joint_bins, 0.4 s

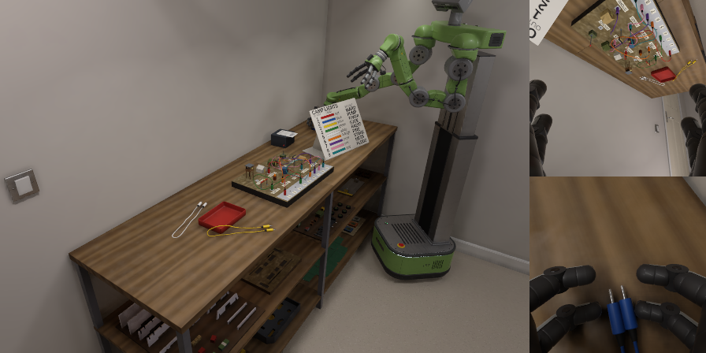R joints 37 34 23 13 64 -68 22, 653 -434 14, 59 32 -74, 48 -88 0, 32, tips 18 -25 131, 18 23 131, -18 23 131, -18 -23 130. L joints -20 -4 86 73 38 -148 -17, 559 120 473, 70 13 -71, -18 98 0, 126, tips 18 74 147, 18 -74 147, -18 -74 146, -18 74 147. Torso joints 819. Base. Camera 1211 1965 921, -8 -88 -47, -100 10 0

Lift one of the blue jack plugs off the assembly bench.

128 130 125 128 128 129 127 40 128 135 126 128 124 125 128 125 125 128 131 125 128 128 128 128 128 128 128 255 128 128 128 128 128 128 128 128 128 128 128 128 128 128 128 128
